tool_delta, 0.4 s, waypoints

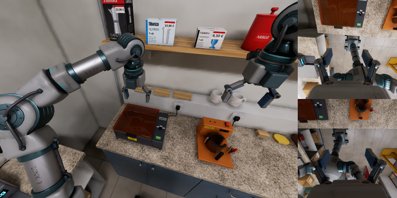R 299 248 263, 0 100 0, 97 0 -23, 96. L -52 323 373, 1 100 7, 97 0 -23, 83. Base. Camera 1738, 0 66 75, 100 0 0

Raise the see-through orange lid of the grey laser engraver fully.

R500499500500500500500 L484476594500510502490 B500500500
